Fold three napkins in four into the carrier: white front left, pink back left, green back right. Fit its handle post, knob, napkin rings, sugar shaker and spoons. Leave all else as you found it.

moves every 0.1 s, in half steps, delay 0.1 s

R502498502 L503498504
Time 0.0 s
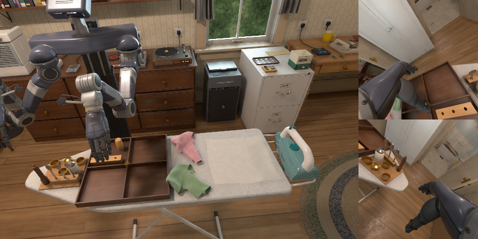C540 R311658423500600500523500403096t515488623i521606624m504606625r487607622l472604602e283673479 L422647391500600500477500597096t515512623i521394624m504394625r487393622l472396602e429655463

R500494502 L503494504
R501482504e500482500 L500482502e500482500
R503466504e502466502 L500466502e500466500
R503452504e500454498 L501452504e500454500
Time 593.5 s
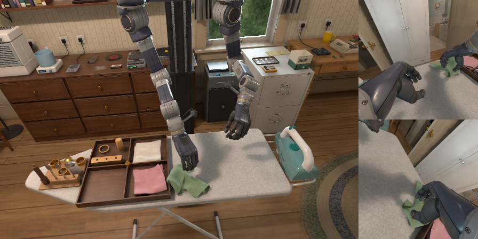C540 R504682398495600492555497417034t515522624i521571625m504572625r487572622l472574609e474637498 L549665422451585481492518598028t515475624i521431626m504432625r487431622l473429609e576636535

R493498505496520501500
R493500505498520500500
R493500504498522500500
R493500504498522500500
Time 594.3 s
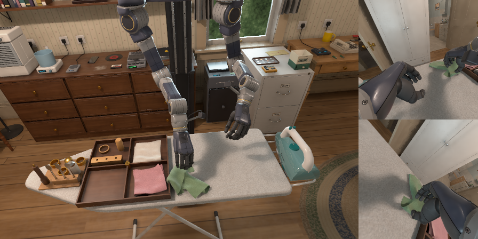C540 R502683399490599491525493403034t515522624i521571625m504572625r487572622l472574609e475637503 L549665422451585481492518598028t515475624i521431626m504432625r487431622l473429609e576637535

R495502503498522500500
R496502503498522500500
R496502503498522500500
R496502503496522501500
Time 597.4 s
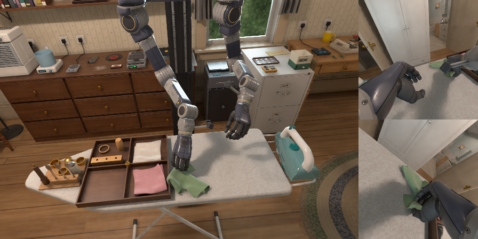C540 R500691400487599491490490401017t515528624i521561625m504559625r487558622l472562609e479636503 L549665423451585481492518598028t515475624i521431626m504432625r487431622l473429609e576637535

Rt500505500i500495500m500495500r500494499l501495500
Rt501505500i500495500m500495500r500494500l500495500
Rt501506500i500495500m500495500r500495500l500495500
Rt501506500i500494500m500494500l500495500
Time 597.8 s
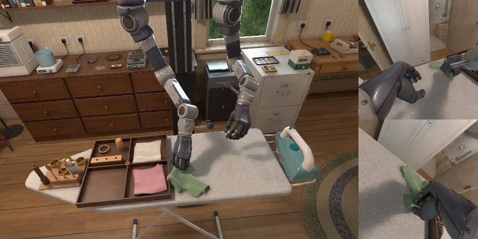C540 R500691400487599491490490401006t514533624i521555626m504554626r487551622l473556609e479636503 L549665422451585481492518598028t515475624i521431626m504432625r487431622l473429609e576637535

Rt500506500i500494499m500494500l500495500
Rt500507499
Ri500496499
Rt501511497i499494498m501495497
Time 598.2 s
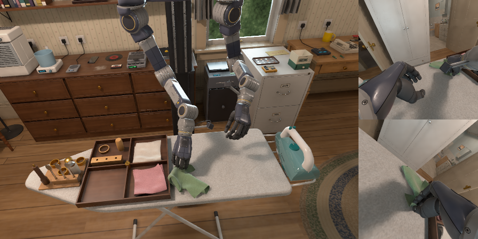C540 R500691400487599491490490401000t515535625i522551626m503550627r487548622l472550609e479636503 L549665423451585481492518598028t515475624i521431626m504432625r487431622l473429609e576637535

R498498502t502518494i499491497m501493496
R496488503499498496500t502523492i498489496m501492496
R497474505498496490500
R498462509496494489500t502519493i499491496
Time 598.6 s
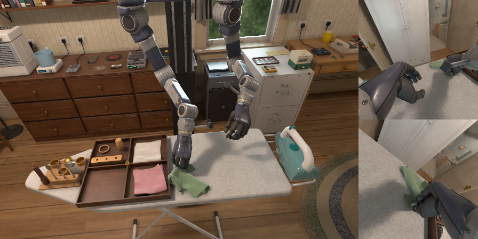C540 R500690400488599491491490401000t515536625i522549625m503550627r487547622l472549609e478636504 L549665422451585481492518598028t515475624i521431626m504432625r487431622l473429609e576637535

R500456510495494487500t502514496i500494498m501494497e487506517
R498460511497494484500t502512496i500495498
R500466508497494484500t501513496
R500470508499494486500
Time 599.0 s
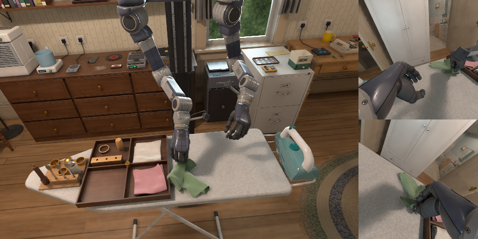C540 R500681402499599488494488401000t515536625i521549625m503550627r487547621l472549609e474638508 L549665423451585481492518598028t515475624i521431626m504432625r487431622l473429609e576637535

R500470508499494486500
R498470511499494484500
R498472513499494484500
R498472513499494486500
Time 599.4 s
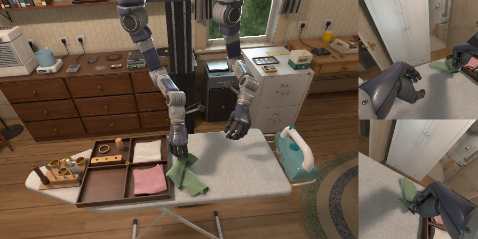C540 R501675403510599487497487401000t515535625i521548625m503550627r487547621l472549609e470639509 L549665422451585481492518598028t515475624i521431626m504432625r487431622l473429609e576637535

R498474513499494486500
R500476512499496484500
R500476512499496484500
R503476514497494486500
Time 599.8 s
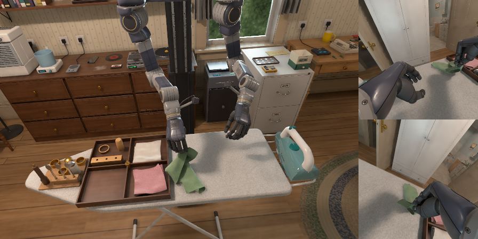C540 R501669406522597487499487401000t515535625i521548625m503550627r487547621l472549609e464640511 L549665422451585481492518598028t515475624i521431626m504432625r487431622l473429609e576637535

R501480514497494486500
R501480516499494484500
R501480516499494484500
R503482516499494484500
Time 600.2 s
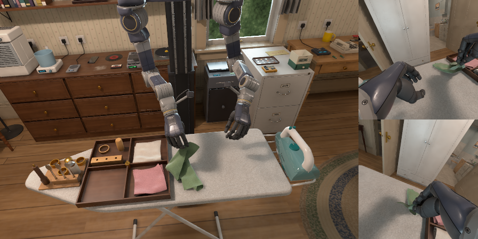C540 R502664408533593487502486401000t515535625i521548625m503550627r487547621l472549609e459641512 L548665422451585481492518598028t515475624i521431626m504432625r487431622l473429609e576637535

R505484517499494484500
R502488518499494486500
R502492518499494486500
R502494518497494486500
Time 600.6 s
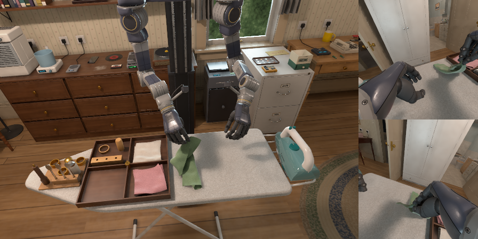C540 R504661412544589488505484401000t515535625i521548625m503549627r487547621l472549609e452642514 L549665422451585481492518598028t515475624i521431626m504432625r487431622l473429609e576637535

R501494516497494486500
R501496514500496490500
R502498510501498494500
hold
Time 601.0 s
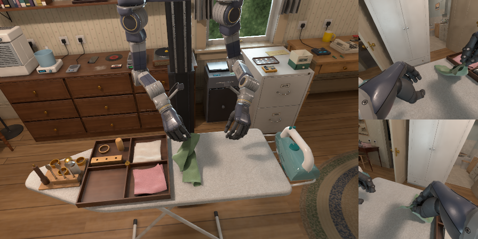C540 R504660415553584489507483402000t515535625i521548625m503549627r487547621l472549609e444642515 L548665422451585481492518598028t515475624i521431626m504432625r487431622l473429609e576637535

hold
R498500502
hold
hold
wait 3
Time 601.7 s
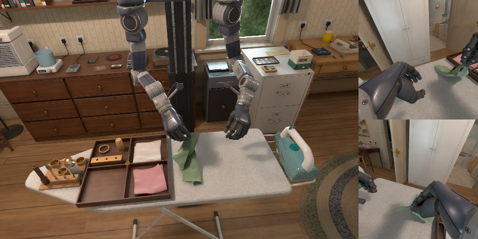C540 R505660415554584490508483402000t515535625i521548625m503549627r487547621l472549609e443641516 L548665422451585481492518598028t515475624i521431626m504432625r487431622l473429609e576637535

L499496506500498502500t500501500i500499500m500499500r500499500l500499500
L496494511501496506500
L495492515500496510500
L493490518499494515500
L493490516501492516500
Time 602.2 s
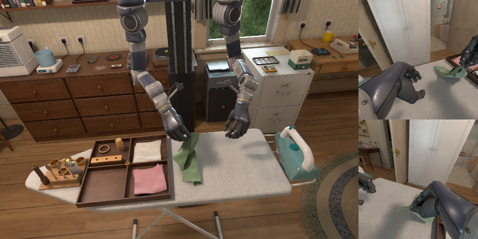C540 R505660415554584490508483402000t515535625i521548625m503549627r487547621l472549609e443641516 L548664424448583480490517598030t514475624i521431626m504431625r487431622l473428609e578636537

L489492514501494516500
L486492513501494516500
L486494511501494516500
L484494509499492516500
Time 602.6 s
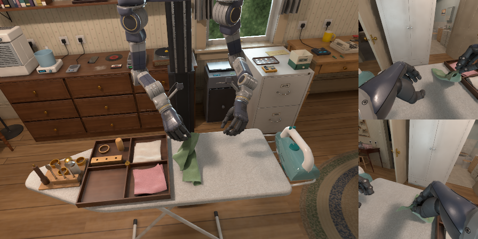C540 R505660415554584490508483402000t515535625i521548625m503549627r487547621l472549609e443641516 L545662427439576477482515597030t514475624i521431626m504431625r487431622l473428609e579634542

L481494508499492515500
L481496506501494514500
L480498504501494516500
L480498504501492516500
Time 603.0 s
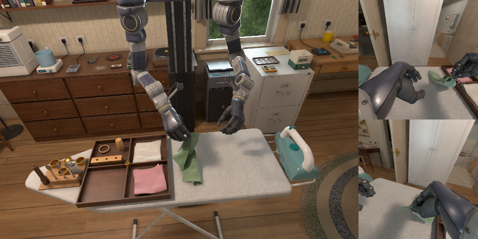C540 R505660415554584490508483402000t515535625i521548625m503549627r487547621l472549609e443641516 L541660428432569474475512596030t514475624i521431626m504431625r487431622l473428609e579633544

L480498502501492516500
L478498500499494516500
L476500501499494515500
L476500501501494514500
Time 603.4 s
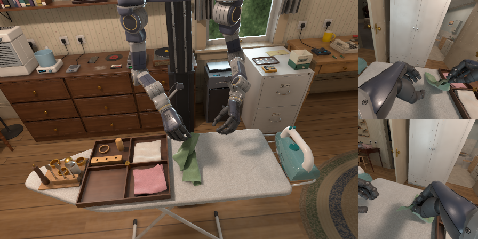C540 R505660415554584490508483402000t515535625i521548625m503549627r487547621l472549609e443641516 L537660428425559470469508595030t514475624i521431626m504431625r487431622l473428609e578633545

L475500499501494516500
L475500497501492516500
L475502497501492514500
L473500497499494515500
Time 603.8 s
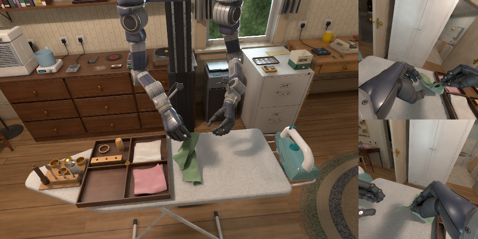C540 R505660415554584490508483402000t515535625i521548625m503549627r487547621l472549609e443641516 L531660427421551466463504593030t514475624i521431626m504431625r487431622l473428609e576633545

L473500497499494515500
L471504496500496510500
L468510492
L464516485
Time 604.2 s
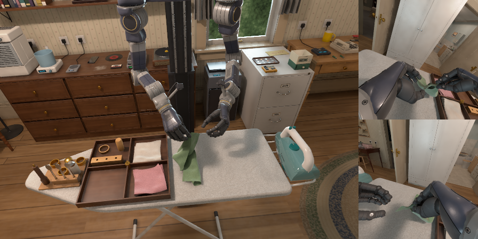C540 R505660415554584490508483402000t515535625i521548625m503549627r487547621l472549609e443641516 L525660425418542463459500591030t514475624i521431626m504431625r487431622l473428609e575634544

L462520481
L468518484
L478512490
L489506496
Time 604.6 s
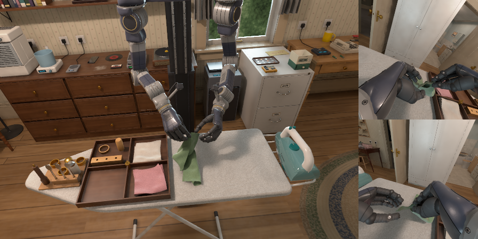C540 R505660415554584490508483402000t515535625i521548625m503549627r487547621l472549609e443642516 L518664421417542463459500591030t514475624i521431626m504431625r487431622l473428609e570637539

hold
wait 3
L500500502
hold
hold
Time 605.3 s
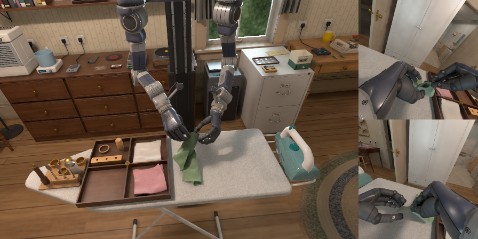C540 R505660415554584490508483402000t515535625i521548625m503549627r487547621l472549609e443641516 L516665421417542463459500591030t514475624i521431626m504431625r487431622l473428609e569638538

hold
Lt501495500i500506500m500505500r500505500l500505500
hold
Lt500495500i500506500m500505500r500505500l500505500
Lt500496500i500506500m500506500r500505500l500505500
Lt500496500i500506500m500505500r500505500l500505500
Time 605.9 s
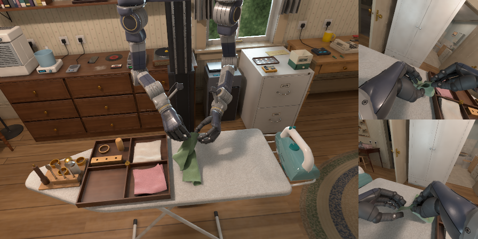C540 R505660415554584490508483402000t515535625i521548625m503549627r487547621l472549609e443641516 L516665421417542463459500591020t515471624i521436626m504435625r487435622l473433609e569638538

Lt500496500i500506500m500506500r500505500l500505500
Lt500496500i500507500m500506500r500506500l500505500
Lt500496500i500507500m500506500r500506500l500505500
Lt500496500i500507500m500506500r500506500l500505500
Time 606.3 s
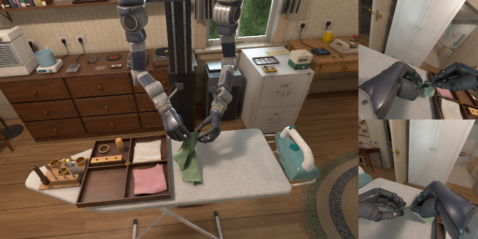C540 R505660415554584490508483402000t515535625i521548625m503549627r487547621l472549609e443641516 L516665421417542463459500591009t515466624i521443626m504442626r487441622l473439609e569638538

Lt500495500m500506500r501506500l500505500
Lt500495500i500506498m500506500r501506500l500505500
Lt500495500m501506500r500506500l500505500
Lt500493500l500505500
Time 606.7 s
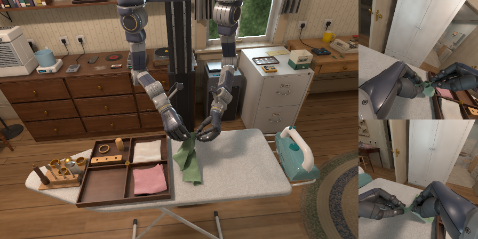C540 R505660415554584490508483402000t515535625i521548625m503549627r487547621l472549609e443641516 L516665421417542463459500591000t515463625i521450626m503449626r488449622l472445609e569638538

Lt500494499m500502499l500504500
Lt501488496i499506498m500504498
Lt502481493i499509497m500506497
Lt503477491i499511495m501507496
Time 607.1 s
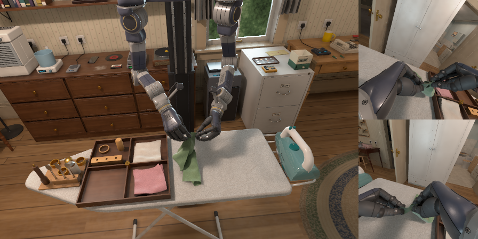C540 R505660415554584490508483402000t515535625i521548625m503549627r487547621l472549609e443641516 L516665421417542463459500591000t514463626i521452625m504452626r487453622l472450609e569638538

hold
Lt502479492
Li496510496
hold
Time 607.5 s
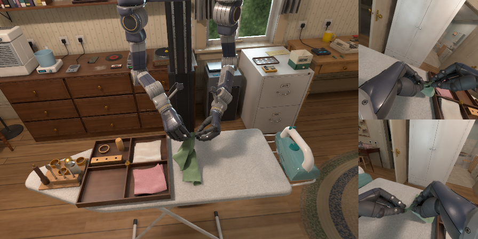C540 R505660415554584490508483402000t515535625i521548625m503549627r487547621l472549609e443641516 L516665421417542463459500591000t516459625i524453625m504453626r487453622l472451609e569638538

Rt501512497i499498499m501497498r500501500l500502500
Rt501503498i500510502m500506499r500508501l499507501
Rt501494499i500516502m501513500r499521502l499518501
Rt501490499i500519501m500515500r500516500l500519500
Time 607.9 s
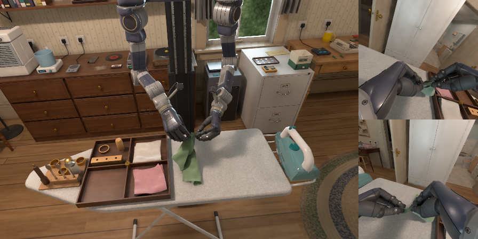C540 R505660415554584490508483402000t515536625i521550626m504552626r487552622l472553610e443641516 L516665420417542463459500591000t515459625i522452625m504453625r487453622l472451609e569638538

Ri500515499m501512499r501509499
Rm500508499r501505499l501506499
Ri500503499l501502499
Rr500504500
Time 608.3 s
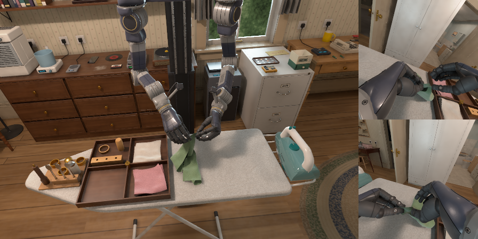C540 R505660415554584490508483402027t515526624i521568626m504567625r488566622l472570609e443641516 L516665421417542463459500591000t515459625i522452625m504453625r487453622l472451609e569638538

Rm500501500l500501500
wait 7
R500500502
R503500504
hold
R500498502
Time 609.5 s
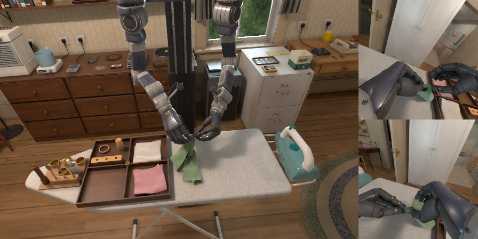C540 R505660415554584490508483402028t515525624i521568625m504568625r488569622l472571609e443641516 L516665421417542463459500591000t515459625i522452625m504453625r487453622l472451609e569638538

hold
R496498503
R490494502 L503500504
R482486502
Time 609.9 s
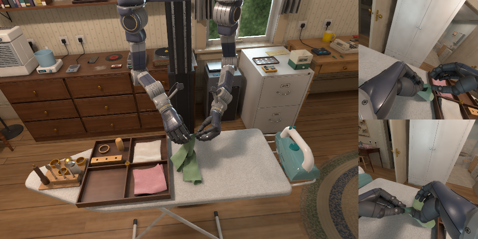C540 R505660415554584490508483402028t515525624i521568625m504568625r488569622l472571609e443641516 L516665421417542463459500591000t515459625i522452625m504453625r487453622l472451609e569638538

R472478503 L503498504
R464474503 L503496504
R464476503 L503496504
R468480504 L503494504
